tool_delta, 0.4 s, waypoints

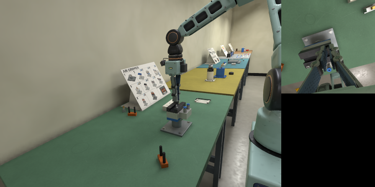R 156 254 711, 0 100 0, 63 0 78, 9. Base. Camera 400, -2 30 95, 100 8 0

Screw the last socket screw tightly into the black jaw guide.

R501499501500499604492
